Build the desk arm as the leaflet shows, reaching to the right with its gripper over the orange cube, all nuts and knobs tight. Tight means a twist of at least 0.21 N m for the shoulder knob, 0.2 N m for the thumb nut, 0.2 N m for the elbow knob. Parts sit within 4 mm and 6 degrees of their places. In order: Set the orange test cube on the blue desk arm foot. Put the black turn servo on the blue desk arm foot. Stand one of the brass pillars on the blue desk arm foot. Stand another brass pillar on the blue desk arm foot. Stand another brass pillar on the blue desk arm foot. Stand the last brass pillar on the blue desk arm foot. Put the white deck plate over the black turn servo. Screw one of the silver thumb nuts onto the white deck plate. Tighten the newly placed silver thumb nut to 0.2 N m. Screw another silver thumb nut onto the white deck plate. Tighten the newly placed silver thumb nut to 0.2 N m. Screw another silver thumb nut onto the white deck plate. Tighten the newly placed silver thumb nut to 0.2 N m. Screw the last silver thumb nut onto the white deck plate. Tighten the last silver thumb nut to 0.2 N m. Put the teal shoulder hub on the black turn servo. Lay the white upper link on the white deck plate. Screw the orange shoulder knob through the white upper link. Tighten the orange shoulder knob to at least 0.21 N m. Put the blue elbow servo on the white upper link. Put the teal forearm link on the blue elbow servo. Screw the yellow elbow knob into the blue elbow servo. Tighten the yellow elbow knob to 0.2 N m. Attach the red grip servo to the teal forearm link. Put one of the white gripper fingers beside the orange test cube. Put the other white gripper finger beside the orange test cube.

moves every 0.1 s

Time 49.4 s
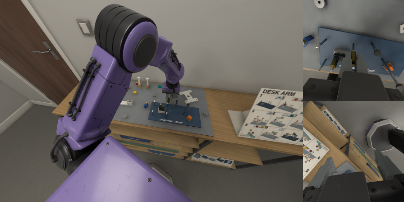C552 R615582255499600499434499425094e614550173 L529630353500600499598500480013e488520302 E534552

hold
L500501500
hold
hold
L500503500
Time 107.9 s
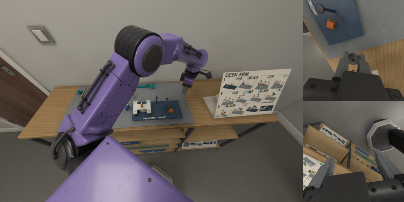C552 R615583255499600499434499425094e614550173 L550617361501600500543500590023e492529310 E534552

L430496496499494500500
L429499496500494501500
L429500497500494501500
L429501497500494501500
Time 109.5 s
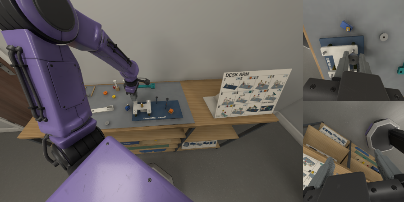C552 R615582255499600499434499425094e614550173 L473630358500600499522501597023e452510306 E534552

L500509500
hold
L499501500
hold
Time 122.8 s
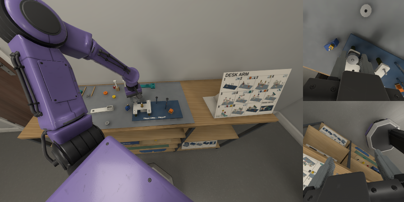C552 R615583255499600499434499425094e614550173 L474637358500600499591500541033e437518316 E534552

L500500500500431500500
L500499500500431500500e535490492
L500500501500431500500
L500500500500430500500
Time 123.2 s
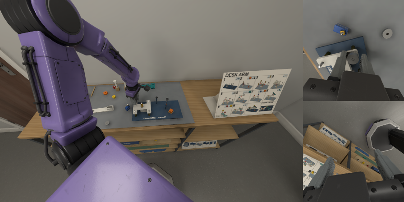C552 R615583255499600499434499425094e614550173 L473637359500600499530501595033e450514313 E534552

L499500500500430500500
L500500500501430500500e532498491
L500500500501434500500
L500500500501454500500
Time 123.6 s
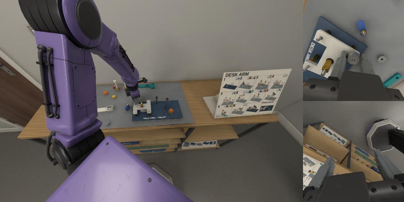C552 R615582255499600499434499425094e614550173 L472637359501600501450500587033e461513310 E534552

L500500500500477500467
L500500500
hold
hold
L500500500500504500500
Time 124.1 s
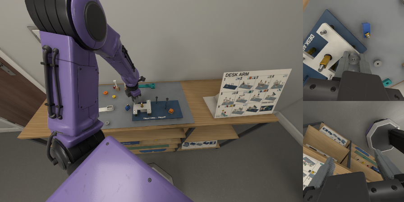C552 R615582255499600499434499425094e614550173 L472637359500600501440500580023e464513309 E534552

L500500500500524500500
L500500500500546500500
L500500500500563500500
L500500500499569500500e464502509
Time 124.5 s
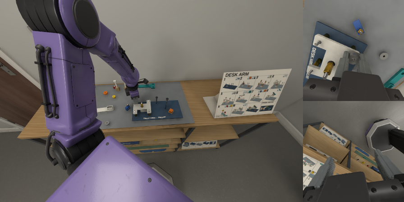C552 R615582255499600499434499425094e614550173 L473637359500600500480500598023e459513311 E534552

L500500500499570500500
L500500500499570500500
L500500501499570499500
L500500501499570499500e459511509
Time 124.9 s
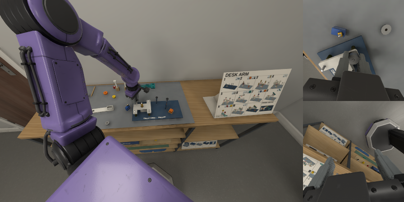C552 R615582255499600499434499425094e614550173 L473637358500600500560500580023e447515314 E534552

L500500501499569500500
L500500501500569500500e457517509
L500500501500570500500
L500500501499570500500
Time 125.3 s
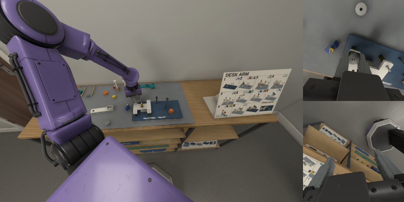C552 R615582255499600499434499425094e614550173 L474637358499600500600501508023e433519317 E534552

L500500501499570500500e460525508
L501499501499570500500
L501499501500570500500e463530507
L501499501500570499500
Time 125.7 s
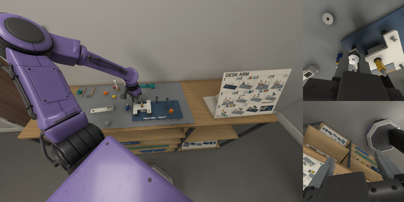C552 R615582255499600499434499425094e614550173 L473637357499600500572501431023e420528319 E534552

L501499501500569499500e468533505
L502499501500570499500
L502499501500570500500e474534504
L502499501499570500500
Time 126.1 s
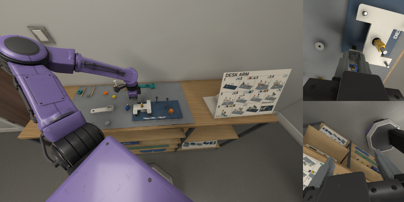C552 R615582255499600499434499425094e614550173 L473637357499600501507501400023e410539321 E534552

L502499500499570500500e478534502
L502499500499570500500
L502499500499570499500
L501499500499570499500e486529500
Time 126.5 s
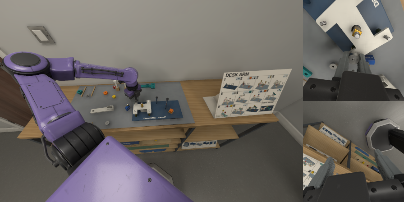C552 R615582255499600499434499425094e614550173 L472637357499600501423500437023e404550322 E534552

L501499500500570499500
L501499499500566500500e490527500
L501499499500547500500
hold
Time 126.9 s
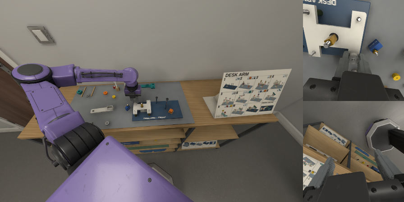C552 R615583255499600499434499425094e614550173 L472637358500600501400500509023e400559322 E534552

hold
hold
hold
L501499499500500500515
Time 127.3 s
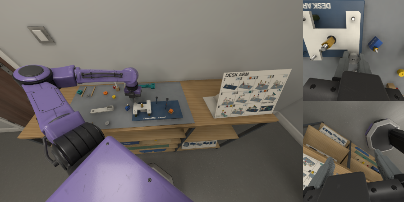C552 R615583255499600499434499425094e614550173 L472638358500600501401500515023e400559322 E534552

L501499499500500500510
hold
L500500500
L499500500500496500500
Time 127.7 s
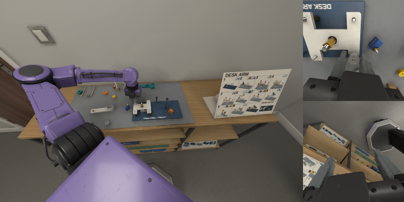C552 R615583255499600499434499425094e614550173 L472637358500600501401500515033e400559322 E534552

L499500501500476500500e500501500
L500500500500453500500
L500500500500436500500
L500500500500430500500e508477500
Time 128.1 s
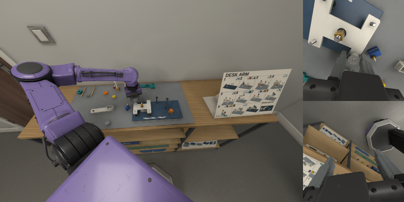C552 R615583255499600499434499425094e614550173 L472637357500600501404500471033e401556322 E534552

L500499500500429500500
L500499499500429499500e512475499
L500500499500429500500
L500500500500429500500e516470498
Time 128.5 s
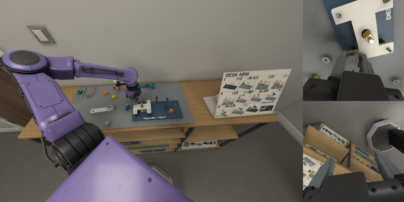C552 R615582255499600499434499425094e614550173 L473637357499600501469500405033e405547322 E534552

L500500500500429500500
L500500500500429500500e520470497
L500500500500429500500
L500499500500429500500e525471496
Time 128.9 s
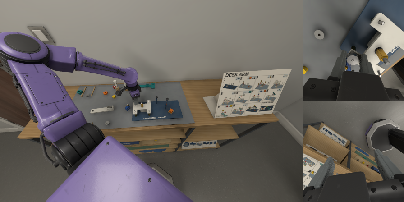C552 R615582255499600499434499425094e614550173 L473637357499600500552500414033e413536321 E534552

L500499500500429500500
L500499500500429500500e529472494
L500500500500430500500
L499500500500430500500
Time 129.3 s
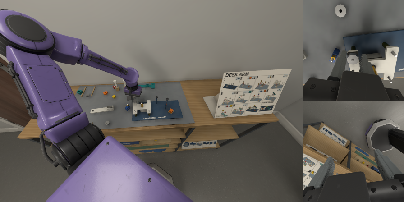C552 R615582255499600499434499425094e614550173 L474637357499600499599501483033e423526319 E534552

L500500500500429499500e536476493
L500500500500429499500
L500500500500429500500e536483492
L500500500500430500500
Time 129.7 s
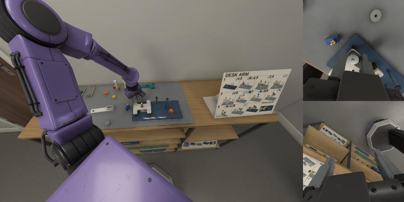C552 R615583255499600499434499425094e614550173 L474637358500600499577500563033e437518316 E534552

L500499500500429500500
L500499500500433500500e535490492
L500499501500453500500
L500500500500476500467
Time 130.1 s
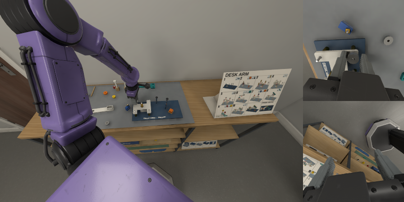C552 R615582255499600499434499425094e614550173 L473637359501600499520500598033e449514313 E534552

hold
hold
hold
L499500500501505500500
L499500500501523500500
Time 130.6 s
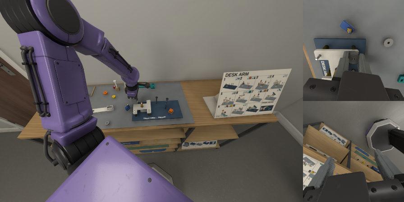C552 R615582255499600499434499425094e614550173 L473637358501600499515501599023e449514313 E534552

L499500500500545500500e476506505
L499500500500561500500
L499500501500566500500e461512509
L499500501500567500500
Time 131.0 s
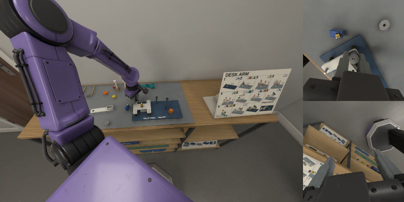C552 R615582255499600499434499425094e614550173 L473637358500600499570501572023e440516315 E534552

L499500501500567500500
L500500502500567499500e460521508
L500500502500567500500
L500500502500567500500e461527508
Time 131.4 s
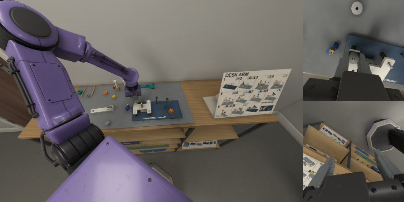C552 R615583255499600499434499425094e614550173 L474637357499600499600501499023e427523318 E534552

L501500502500567500500
L501500502500567500500e465531506
L501500502499568500500
L501500502499568500500e471532505
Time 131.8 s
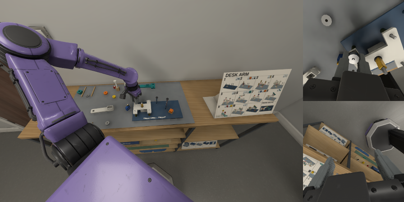C552 R615583255499600499434499425094e614550173 L473637357499600500575501434023e416532320 E534552

L501500501500567500500
L502500501500567499500e476532503
L502500501500567499500
L502500501500567499500e480534502
